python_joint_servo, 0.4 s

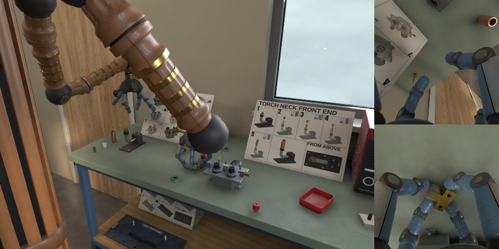R joints 30 36 -88 87 39 -90 90, 555 7 19, -7 2 -100, 83 -55 -7, 47, tips 0 -32 178, 33 -1 177, 0 35 177, -21 -1 178. L joints 85 31 -69 102 32 -111 20, 539 548 165, 0 0 -100, -90 -44 0, 51, tips 0 35 179, 145 0 158, 0 -35 179, -145 0 158. Torso joints 581. Base. Camera -91 -793 606, 57 74 -35, 79 -61 -1
right.servo_j([0.517, 0.620, -1.540, 1.521, 0.685, -1.567, 1.579])
right.gripper.move(0.047)
right.move_thumb(0.000, -0.032, 0.178)
right.move_index(0.033, -0.001, 0.177)
right.move_middle(0.000, 0.035, 0.177)
right.move_ring(-0.021, -0.001, 0.178)
left.servo_j([1.480, 0.547, -1.210, 1.784, 0.550, -1.935, 0.344])
left.gripper.move(0.051)
left.move_thumb(0.000, 0.035, 0.179)
left.move_index(0.145, 0.000, 0.158)
left.move_middle(0.000, -0.035, 0.179)
left.move_ring(-0.145, 0.000, 0.158)
torso.move(0.581)
base.move(0.000, 0.000, 0.000)

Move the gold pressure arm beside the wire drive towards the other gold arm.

right.servo_j([0.520, 0.619, -1.542, 1.524, 0.684, -1.569, 1.580])
right.gripper.move(0.053)
right.move_thumb(0.000, -0.035, 0.178)
right.move_index(0.037, -0.001, 0.178)
right.move_middle(0.000, 0.039, 0.178)
right.move_ring(-0.024, 0.000, 0.178)
left.move_index(0.146, 0.000, 0.158)
left.move_ring(-0.146, 0.000, 0.158)
